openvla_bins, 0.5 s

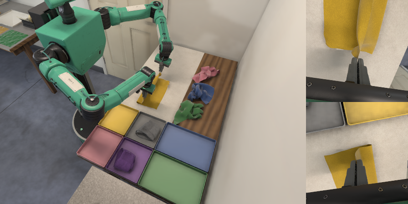R -56 -41 1195, -12 56 82, -90 -41 15, 2. L 58 -239 1349, -13 56 82, -90 -42 14, 2. Base. Camera 1013, 0 -61 -79

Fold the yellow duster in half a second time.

129 129 129 128 127 129 1 129 129 129 128 128 128 6 128 128 128
